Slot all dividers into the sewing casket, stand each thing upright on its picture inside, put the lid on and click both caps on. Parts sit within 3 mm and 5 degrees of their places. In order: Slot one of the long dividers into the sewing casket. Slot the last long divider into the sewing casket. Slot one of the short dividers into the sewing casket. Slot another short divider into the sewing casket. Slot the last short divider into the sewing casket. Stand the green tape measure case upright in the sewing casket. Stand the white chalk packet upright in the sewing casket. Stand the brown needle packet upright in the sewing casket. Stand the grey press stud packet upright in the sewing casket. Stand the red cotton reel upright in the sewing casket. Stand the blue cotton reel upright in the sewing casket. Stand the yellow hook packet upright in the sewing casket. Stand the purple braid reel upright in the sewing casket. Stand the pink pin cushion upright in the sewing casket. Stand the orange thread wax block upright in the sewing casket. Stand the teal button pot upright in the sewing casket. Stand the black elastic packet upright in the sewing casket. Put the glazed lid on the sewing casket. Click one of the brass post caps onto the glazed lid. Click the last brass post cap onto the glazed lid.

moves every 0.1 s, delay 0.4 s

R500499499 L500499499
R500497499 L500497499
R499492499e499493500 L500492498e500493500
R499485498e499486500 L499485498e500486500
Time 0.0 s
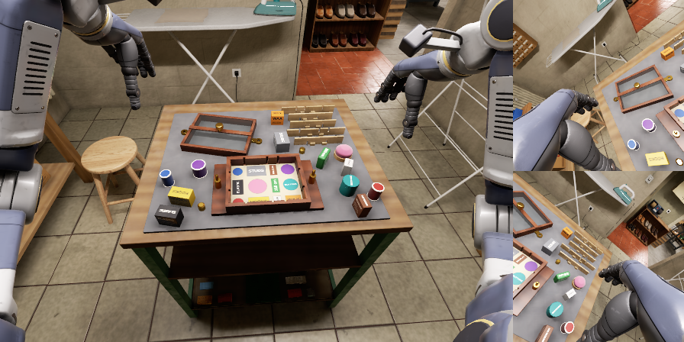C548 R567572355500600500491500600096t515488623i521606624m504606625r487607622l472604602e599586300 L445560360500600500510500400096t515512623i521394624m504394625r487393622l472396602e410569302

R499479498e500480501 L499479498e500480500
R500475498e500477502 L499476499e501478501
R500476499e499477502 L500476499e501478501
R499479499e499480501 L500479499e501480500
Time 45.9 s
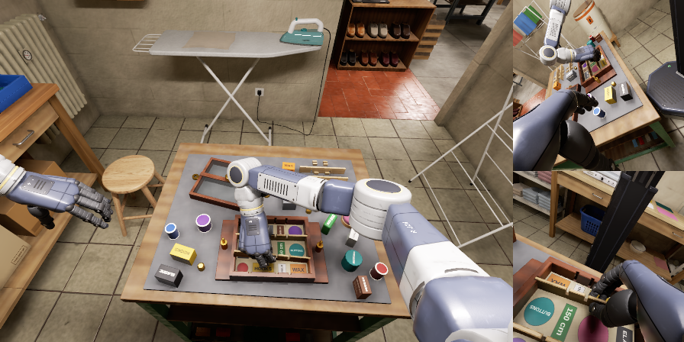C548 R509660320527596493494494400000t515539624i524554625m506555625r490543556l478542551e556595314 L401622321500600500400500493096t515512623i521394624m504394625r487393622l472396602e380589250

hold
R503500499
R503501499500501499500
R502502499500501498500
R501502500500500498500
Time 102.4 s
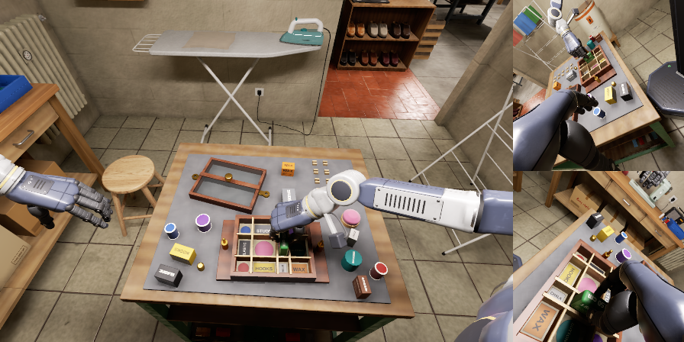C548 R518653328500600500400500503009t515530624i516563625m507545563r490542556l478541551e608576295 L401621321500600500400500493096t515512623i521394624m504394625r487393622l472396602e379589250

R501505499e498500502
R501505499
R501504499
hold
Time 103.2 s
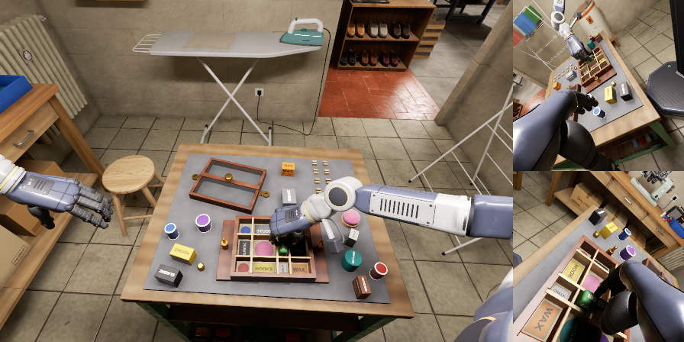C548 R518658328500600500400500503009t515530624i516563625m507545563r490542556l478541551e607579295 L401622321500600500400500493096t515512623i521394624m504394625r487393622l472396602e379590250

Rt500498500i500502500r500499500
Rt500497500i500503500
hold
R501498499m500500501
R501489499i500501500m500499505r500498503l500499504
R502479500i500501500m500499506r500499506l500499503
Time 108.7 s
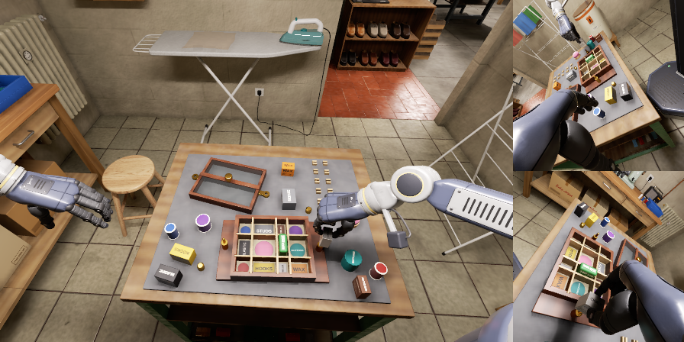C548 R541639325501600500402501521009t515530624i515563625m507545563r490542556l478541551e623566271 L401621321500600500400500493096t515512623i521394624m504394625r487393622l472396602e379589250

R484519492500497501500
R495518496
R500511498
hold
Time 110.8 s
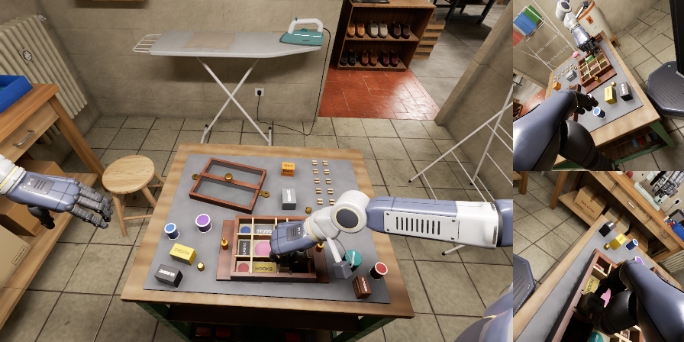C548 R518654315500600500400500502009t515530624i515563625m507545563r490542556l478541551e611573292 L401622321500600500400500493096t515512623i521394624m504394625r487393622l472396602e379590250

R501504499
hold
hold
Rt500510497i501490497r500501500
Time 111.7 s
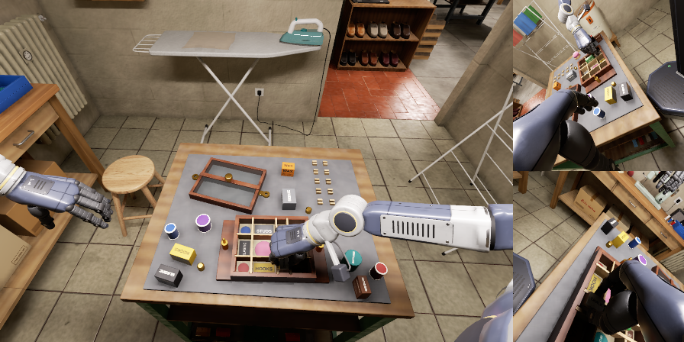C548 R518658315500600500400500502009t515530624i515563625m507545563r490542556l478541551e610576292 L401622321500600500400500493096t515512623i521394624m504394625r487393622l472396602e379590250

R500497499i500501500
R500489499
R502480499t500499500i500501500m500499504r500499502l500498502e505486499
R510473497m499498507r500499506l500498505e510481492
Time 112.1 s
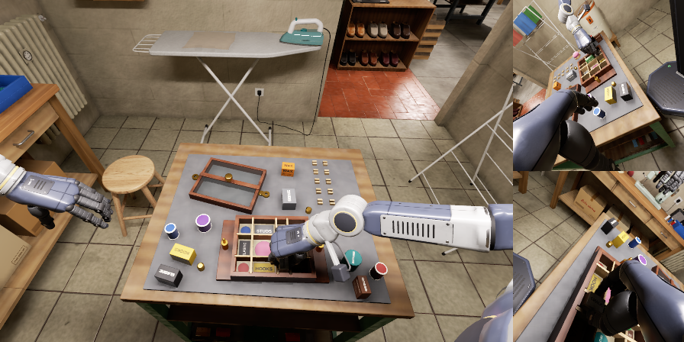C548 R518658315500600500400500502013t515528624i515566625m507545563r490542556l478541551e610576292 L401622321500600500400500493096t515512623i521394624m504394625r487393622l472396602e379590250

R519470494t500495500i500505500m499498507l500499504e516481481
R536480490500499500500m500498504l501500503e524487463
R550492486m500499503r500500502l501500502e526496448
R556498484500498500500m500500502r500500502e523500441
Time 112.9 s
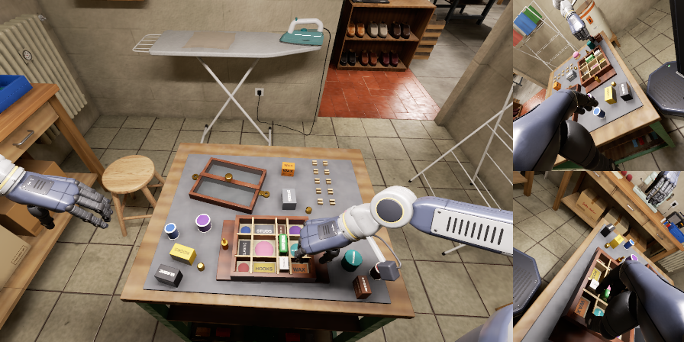C548 R536644310500600501400500501020t515522624i515572625m506542571r490541563l479539557e621567276 L401621321500600500400500493096t515512623i521394624m504394625r487393622l472396602e379589250

R532516492e499506481
R518520495e499509493
R508519498e499509501
R502511499
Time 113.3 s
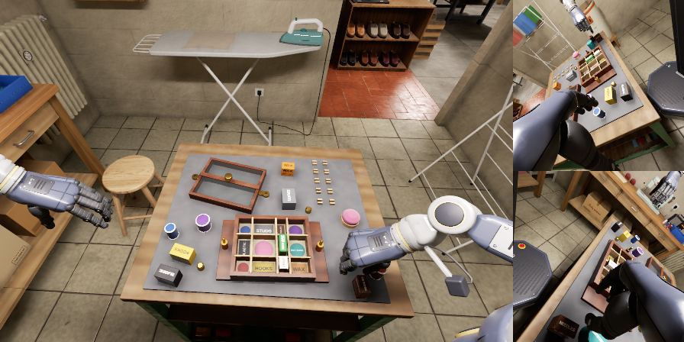C548 R561646304499600501400499499021t515522624i515572625m506543574r490541565l478539559e626567248 L401621321500600500400500493096t515512623i521394624m504394625r487393622l472396602e379589251

hold
hold
hold
R501507500501499500500
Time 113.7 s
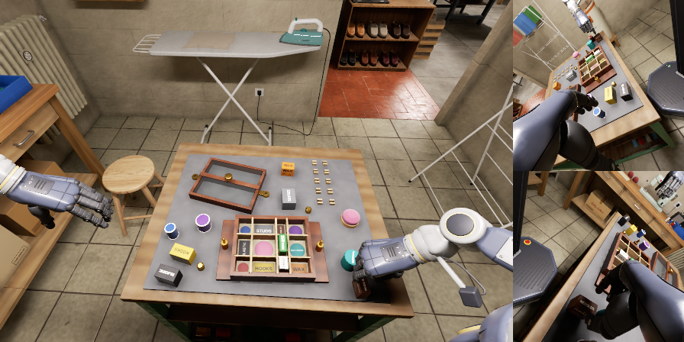C548 R566653303500600500400500498021t515522624i515572625m506544574r490541566l478539560e626571245 L401622321500600500400500493096t515512623i521394624m504394625r487393622l472396602e379590250

R501514500
R500515500500499500500
R500512499
R500507499
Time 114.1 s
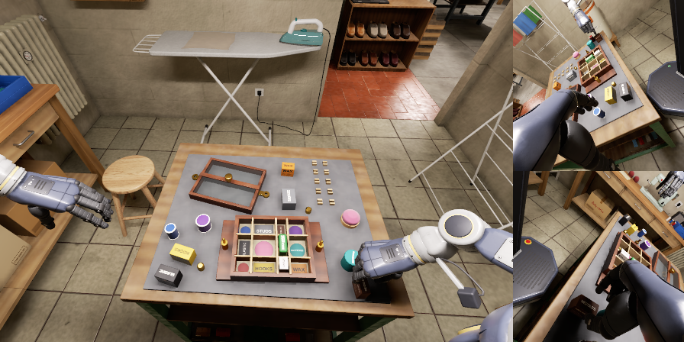C548 R566654303500600500400500498021t515522624i515572625m506544574r490541566l478539560e626571246 L401622321500600500400500493096t515512623i521394624m504394625r487393622l472396602e379590250

hold
hold
Rt501503500i500497500
Rt500511500i500489500
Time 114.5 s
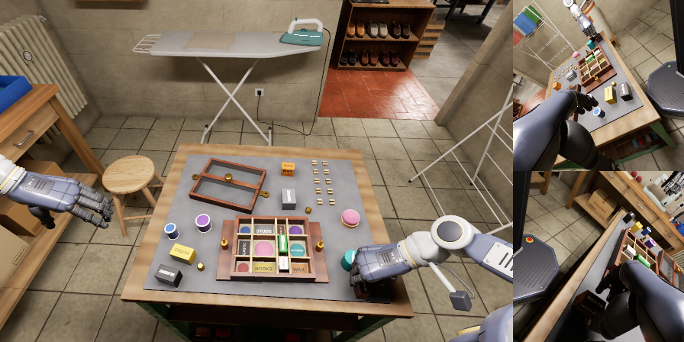C548 R566660303500600500400500497021t515522624i515572625m506544574r490541566l478539560e625575247 L401622321500600500400500493096t515512623i521394624m504394625r487393622l472396602e379590250

Ri500489500
Rt500502500i500497500
Rt501503499i501496499m500500499r500500499l501500499
Rt501508498i501491497m500500497r500500497l501500497
Rt501512497i502489497
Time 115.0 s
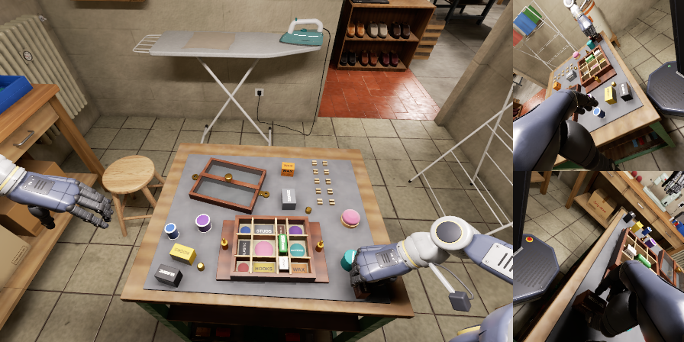C548 R566660303500600500400500497012t515528624i515566625m506544574r490541566l478539560e625575247 L401622321500600500400500493096t515512623i521394624m504394625r487393622l472396602e379590250

Rm500500497r500500497l501500497
Rt501513497i502488497m500500497r500500497l501500497
Rt501512497m500500497
Rm500500497r500500497l500500498
R500498499i501488496m500500497r500501497l500500498
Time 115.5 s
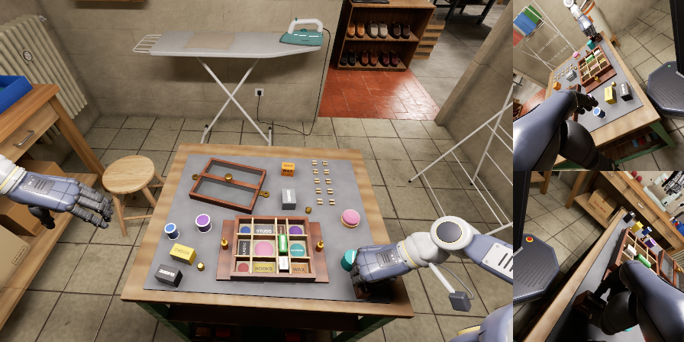C548 R567660303500600500400500497009t515530624i515563625m507544572r490540563l479539557e625575247 L401622321500600500400500493096t515512623i521394624m504394625r487393622l472396602e379590250

R500491499
R500483499m500500497r500501498l500501498e503487498
R500474499e503482498
R498467501m500500497r500501498e503479499
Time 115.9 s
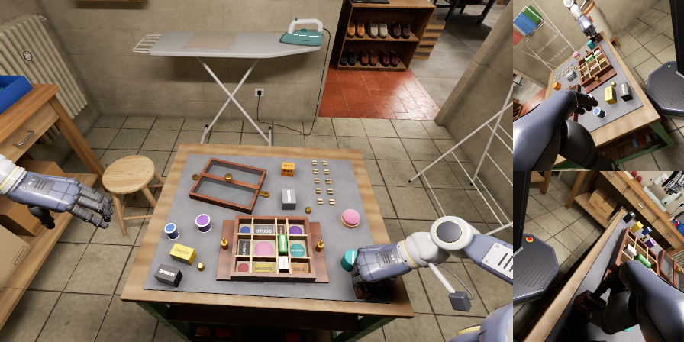C548 R566660303500600500400500497008t515530624i516563625m507544568r490540560l479539555e625575247 L401622321500600500400500493096t515512623i521394624m504394625r487393622l472396602e379590250

R490464508
R480466517500501500500m500501498r499501499l500501499
R468478526
R460492533500501500500e494500554
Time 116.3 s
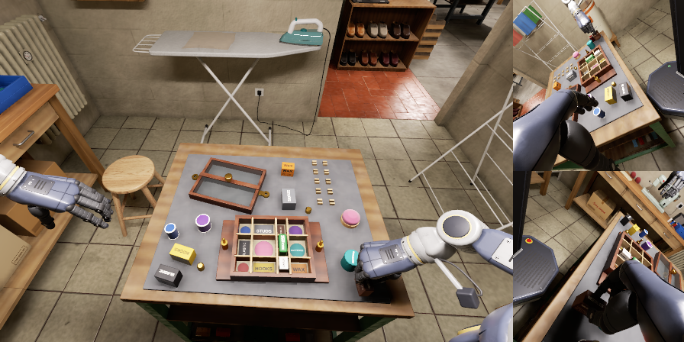C548 R566653303500600501400500497008t515530624i515563625m507544565r490541557l479540552e626570246 L401622321500600500400500493096t515512623i521394624m504394625r487393622l472396602e379590250

R457499537e489503559
R457499537500501500500e484503557
R457499535500502501500e479502554
R457500535
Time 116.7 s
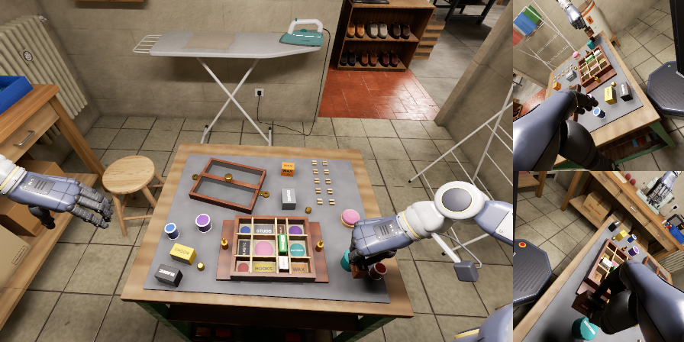C548 R558639311500600500400500498009t515530624i515563625m507545563r490542556l478541551e626565255 L401622321500600500400500493096t515512623i521394624m504394625r487393622l472396602e379590251

R459500534501501500500
R463502531501501500500
R471509525e475507530
R480517517
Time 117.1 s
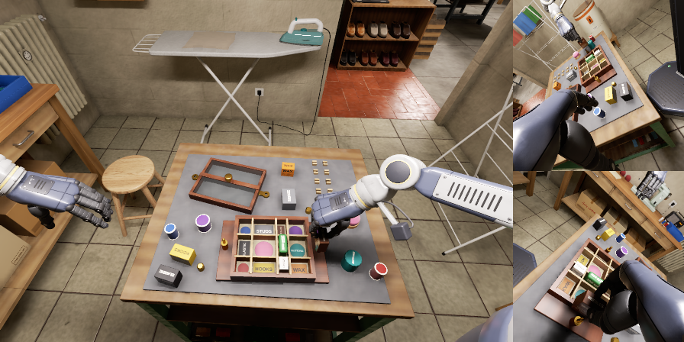C548 R536639329500600499400500500009t515530624i515563625m507545562r490542556l478541551e616566286 L401622321500600500400500493096t515512623i521394624m504394625r487393622l472396602e379590250

R489520508
R497517502
R501510500
hold
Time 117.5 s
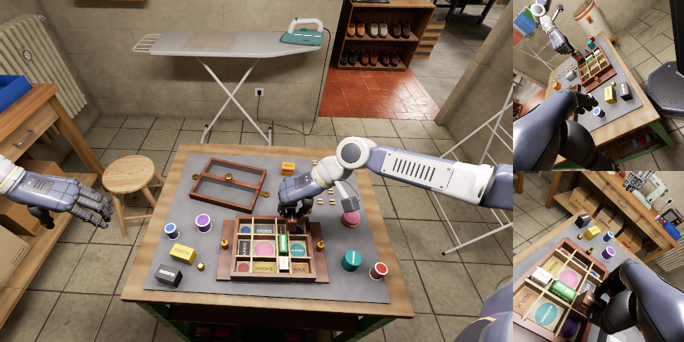C548 R522641340500600499400500501009t515530624i515563625m507545562r490542556l478541551e607568298 L401621321500600500400500493096t515512623i521394624m504394625r487393622l472396602e379589250

hold
hold
R500500499
R500503498500499500500
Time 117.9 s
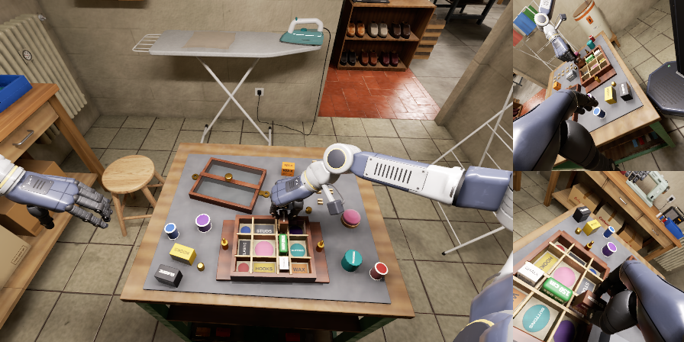C548 R518648343500600500400500501009t515530624i515563625m507545562r490542556l478541551e603573301 L401621321500600500400500493096t515512623i521394624m504394625r487393622l472396602e379589250

R500505498500498500500
R500505499
R500504499
R500505499
R501505499
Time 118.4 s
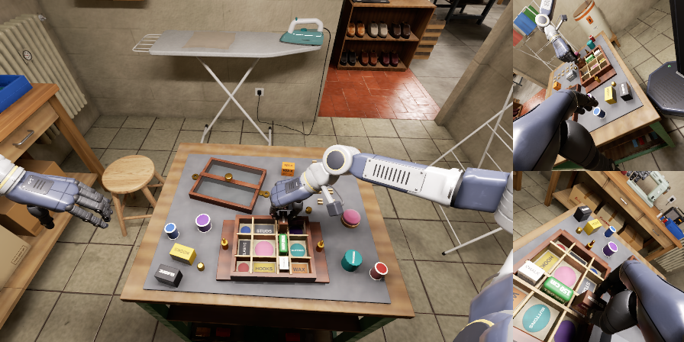C548 R518649343500600500400500500009t515530624i515563625m507545562r490542556l478541551e603573301 L401621321500600500400500493096t515512623i521394624m504394625r487393622l472396602e379589250

R501505499
R501505499
R501505499e498502501
R500505499e497501502
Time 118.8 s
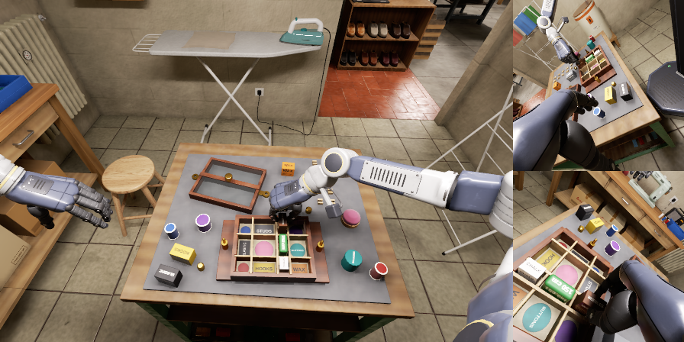C548 R518651343500600500400500499009t515530624i515563625m507545562r490542556l478541551e602575301 L401621321500600500400500493096t515512623i521394624m504394625r487393622l472396602e379589250

R500505499e498502501
R501505499
R501505499
R501505499
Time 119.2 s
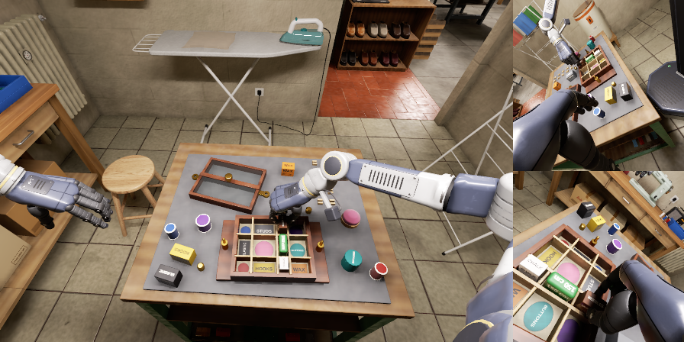C548 R518654343500600500400500499009t515530624i515563625m507545562r490542556l478541551e602577301 L401621321500600500400500493096t515512623i521394624m504394625r487393622l472396602e379590250

R500503499
hold
hold
R501500499t500508498i501493498
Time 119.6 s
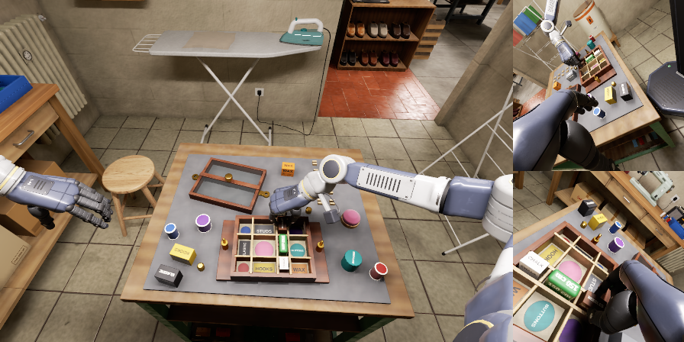C548 R518657343500600500400500499009t515530624i515563625m507545562r490542556l478541551e601578301 L401622321500600500400500493096t515512623i521394624m504394625r487393622l472396602e379590250

Rt500502500i500498500
Rt500499500i500501500
Rt500497500i500502500
Rt500497500i500503500
hold
R501497499m500500501r500500501l500500501
R501488500t500499500m500499505r500500503l500500503
R502479504i500501500m500498507r500499503l500499503
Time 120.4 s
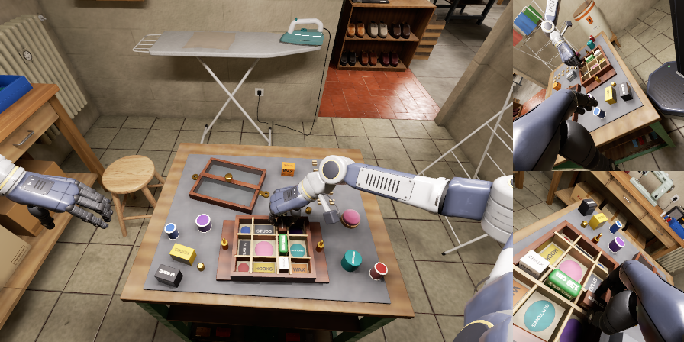C548 R518657343500600500400500499012t515528624i515565625m507545562r490542556l478541551e601579302 L401622321500600500400500493096t515512623i521394624m504394625r487393622l472396602e379590250

R505477516m499499508r500498507l501498505e498489505
R509480528t500496500i500503500l501499503e493491509
R512488540t500488500i500511500m500500505r500500504l500500503e486499512
R513497545t500486500i500513500m500500502r500500502l500500502e479506515
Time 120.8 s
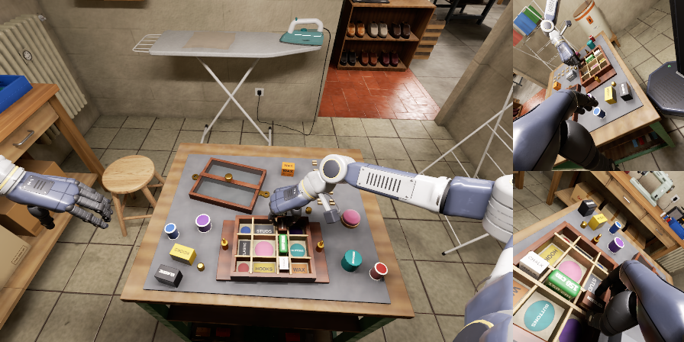C548 R518655343500600500400500499015t515526624i515567626m507545564r490542557l478541552e601578301 L401622321500600500400500493096t515512623i521394624m504394625r487393622l472396602e379590250

R512503541500501500500t500490500m500500502r500500502e477508515
R510507533l501500501e478508513
R507512520l501500501e482509509
R504514508
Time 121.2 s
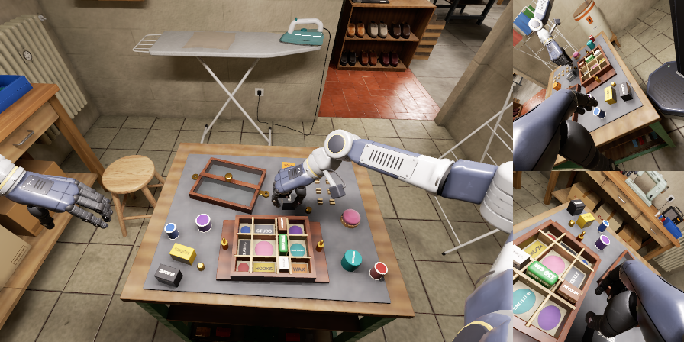C548 R522647356500600500400500499021t515522624i515572626m506543572r490540564l478540557e598574305 L401621321500600500400500493096t515512623i521394624m504394625r487393622l472396602e379589250

R502509501
R501503500
hold
hold
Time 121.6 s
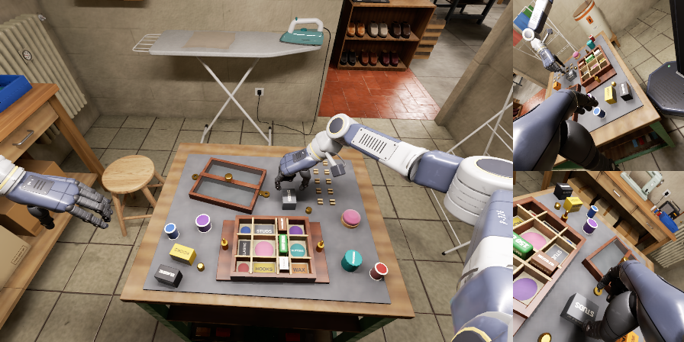C548 R526650370500600500400500500035t515512624i515582626m506543574r490540566l479540559e590578310 L401622321500600500400500493096t515512623i521394624m504394625r487393622l472396602e379589249

R500508499
R500516499
R499518498
R500515499
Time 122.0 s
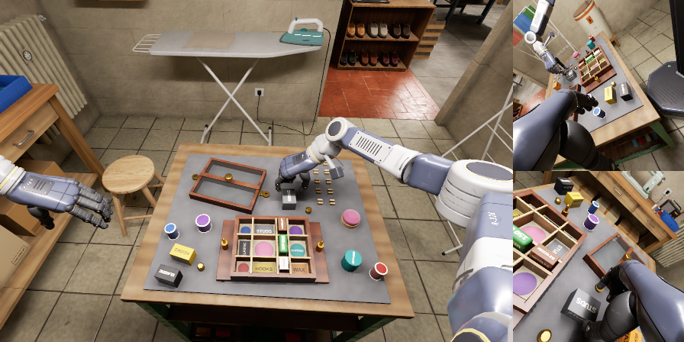C548 R526653371500600500400500500036t515512624i515582626m506543574r490540566l479540559e588580310 L401622321500600500400500493096t515512623i521394624m504394625r487393622l472396602e379590250

R501509499501500500500
hold
hold
Rt500505500i500496500
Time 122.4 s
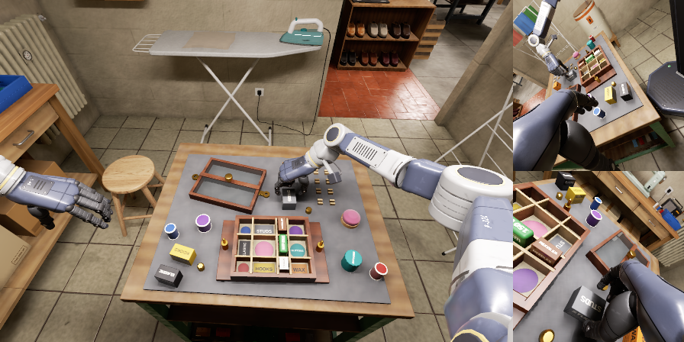C548 R526660371500600500400500500036t515512624i515582626m506543574r490540566l479540559e585584310 L401622321500600500400500493096t515512623i521394624m504394625r487393622l472396602e379590250

Rt500512500i500488500
hold
Rt500505499i500496499
Rt501507498i501493498m500500497r500500498l500500498
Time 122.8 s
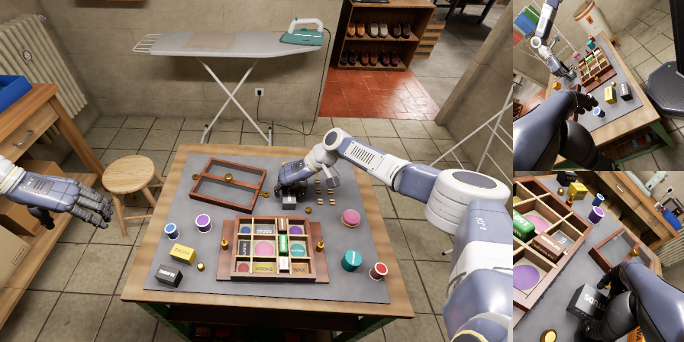C548 R526661371500600501400500500036t515512624i515582626m506543574r490540566l479540559e586585310 L401622321500600500400500493096t515512623i521394624m504394625r487393622l472396602e379590250

Rt501512497i501488497r500500497
Rt501512498m500500497l501500497
Rt501512498i501488498m500500497r500500497
Rm500500497r500500497l501501498
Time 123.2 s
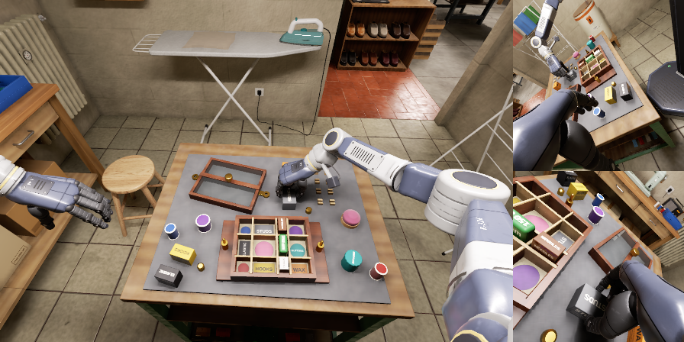C548 R526661371500600501400500500024t515519625i515574626m506543574r490540566l479540559e586585310 L401622321500600500400500493096t515512623i521394624m504394625r487393622l472396602e379590250

Rm500500497l500500498
Ri502488498m500500497r500500497l500500498
R500498499
R500490499m500500497r500501497l500501498
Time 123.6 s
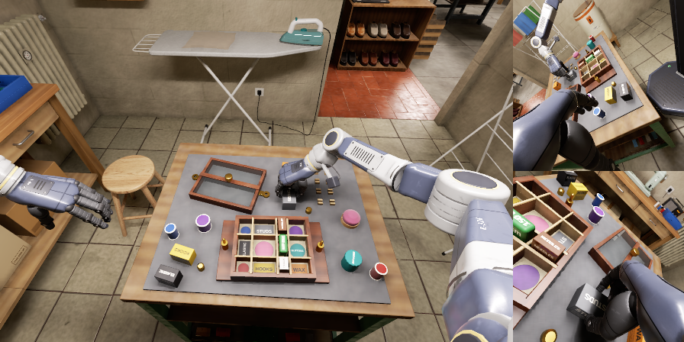C548 R526661371500600501400500500023t515521624i515574625m506543570r490540563l479540556e586585310 L401622321500600500400500493096t515512623i521394624m504394625r487393622l472396602e379590250

R501480498e505487503
R501472499e508481501
R500468498500499500500m500501498r500501498l500501498
R499470496500490500500
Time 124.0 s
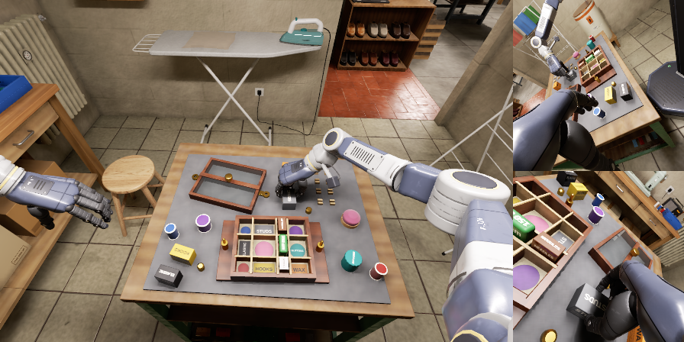C548 R526661371500600501400500500023t515520624i515573625m506543566r490540560l479540554e586585310 L401622321500600500400500493096t515512623i521394624m504394625r487393622l472396602e379590250

R496475493500480500500
R492481490499475500500m500501499r500502499
R490486486499474500500e479492512
R489491483500474500500e480493511
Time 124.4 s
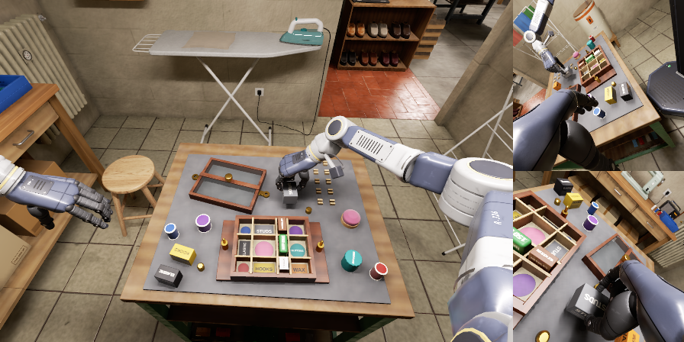C548 R526650371500600501400500499023t515520624i516573625m506544564r490541557l478541552e589578310 L401621321500600500400500493096t515512623i521394624m504394625r487393622l472396602e379590250

R489495482500474500500e479497509
R488497481500474500500e477497510
R488498481500474500500
R488499482499475500500
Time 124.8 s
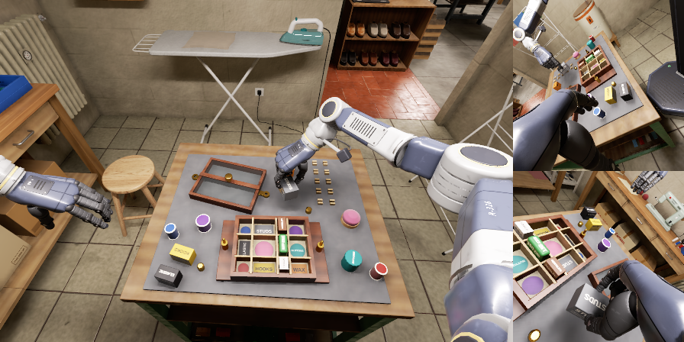C548 R523641367500600500406500465024t515520624i516573625m506545562r490543556l478542551e583574314 L401622321500600500400500493096t515512623i521394624m504394625r487393622l472396602e379590250

R487500482499475500500
R488500481500474500500
R488500481500474500500e477496505
R488500481500474499500e475495505
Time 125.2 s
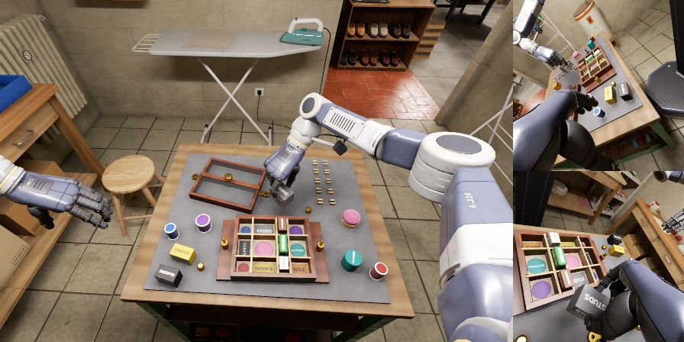C548 R517640359500600501428500430024t515520624i516573625m506545562r490543556l478542551e575572318 L401621321500600500400500493096t515512623i521394624m504394625r487393622l472396602e379589250

R488502482500475499500e476498503
R489509483500477500500e479503501
R491516485500481500500e479507501
R495518489500489500500e485509500
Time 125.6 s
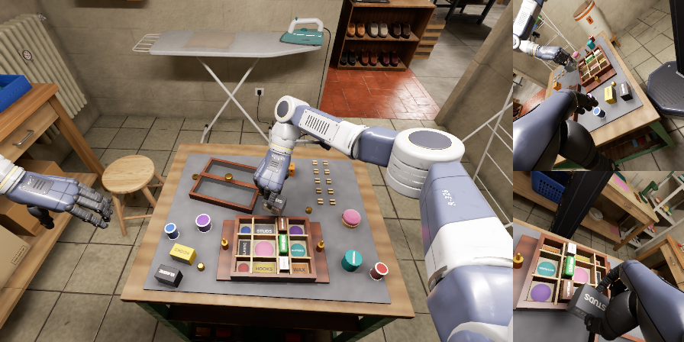C548 R511640351499600500461500408024t515520624i516573625m506545562r490543556l478542551e565572320 L401621321500600500400500493096t515512623i521394624m504394625r487393622l472396602e379589250

R499517494e490509500
R501511498
R501503499
hold
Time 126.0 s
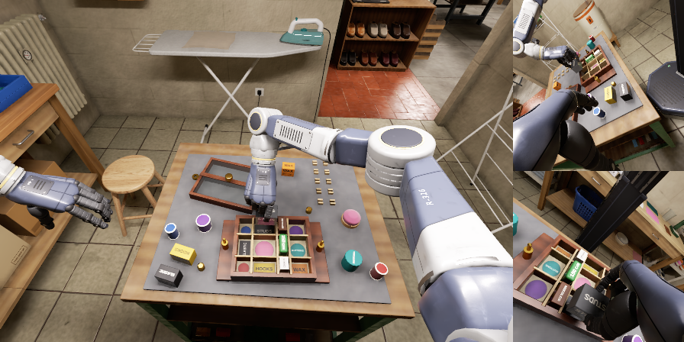C548 R506644344500600500495500400024t515520624i516573625m506545562r490543556l478542551e556572322 L401622321500600500400500493096t515512623i521394624m504394625r487393622l472396602e380590250

hold
R501500498
R501502498
R502504499
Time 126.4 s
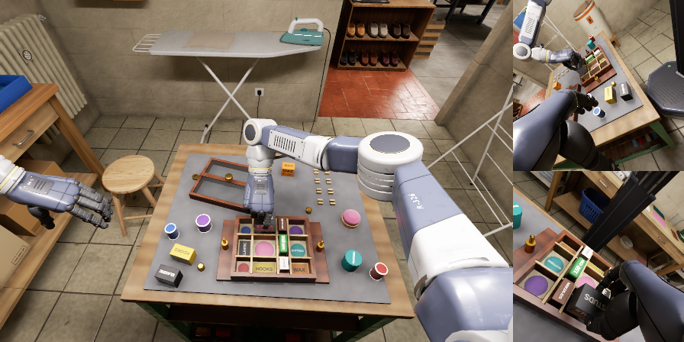C548 R506649343500600500498500400024t515520624i516573625m506545562r490543556l478542551e555575321 L401622321500600500400500493096t515512623i521394624m504394625r487393622l472396602e379590250

R502505499
R501505499
R501505499
R501505498
R501504498
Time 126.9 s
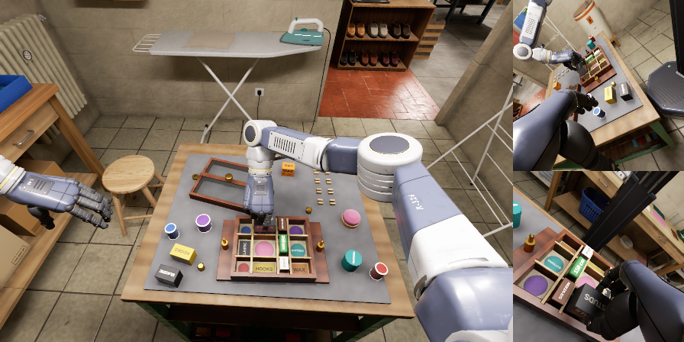C548 R506651343500600500498500400024t515520624i516573625m506545562r490543556l478542551e554576321 L401622321500600500400500493096t515512623i521394624m504394625r487393622l472396602e380590250

R501504499
R501505499
R501505499
R501505499
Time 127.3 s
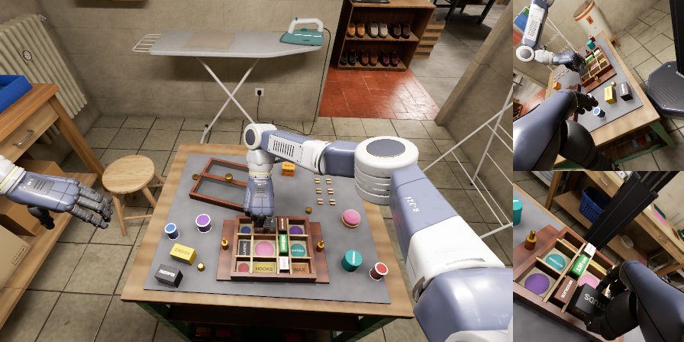C548 R506653343500600500498500400024t515520624i516573625m506545562r490543556l478542551e554577321 L401622321500600500400500493096t515512623i521394624m504394625r487393622l472396602e380590250

R501504498
R501504498
R502505499
hold
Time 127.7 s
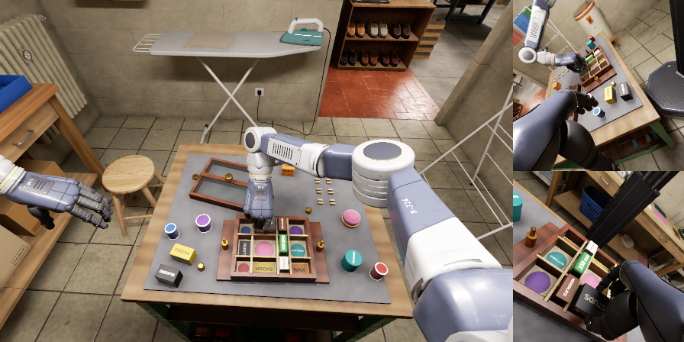C548 R506656343500600500498500400024t515520624i516573625m506545562r490543556l478542551e553579320 L401622321500600500400500493096t515512623i521394624m504394625r487393622l472396602e380590250

hold
hold
hold
Rt501507499i500493499
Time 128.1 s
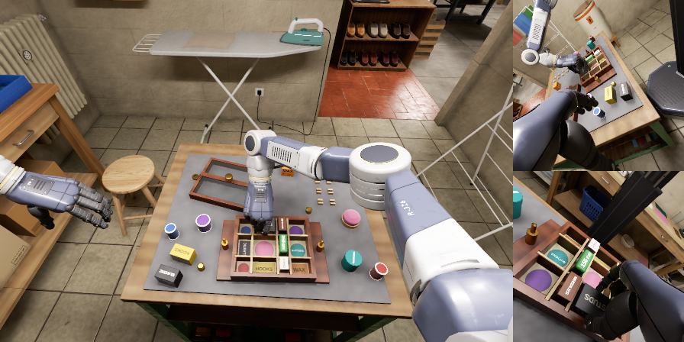C548 R506658343500600500498500400024t515520624i516573625m506545562r490543556l478542551e552580320 L401622321500600500400500493096t515512623i521394624m504394625r487393622l472396602e380590250

Rt500501500i500499500
R501499499t500499500i500501500
Rt500497500i501502500
Rt500497500i500502500
hold
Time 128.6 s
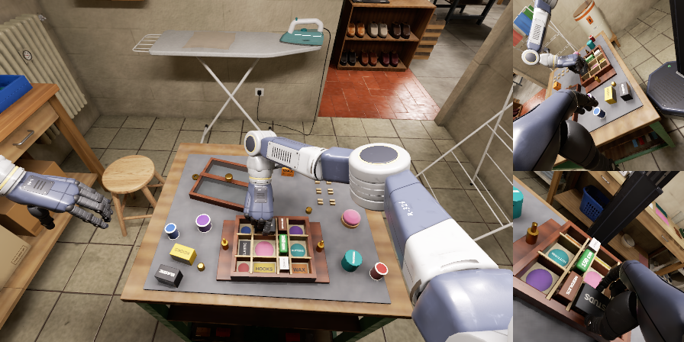C548 R506658343500600500498500400025t515520624i515574625m506545562r490543556l478542551e552580320 L401622321500600500400500493096t515512623i521394624m504394625r487393622l472396602e380590250

Rm500500501r500499501l500500501
Rt500499500i500501500m500499505r500498504l500499504
R501499498t500499500m500498507l501497504
Rm500498507r500498506l500499504
R502500498m500500506r500499504l500500502
Rm500500505l500500502
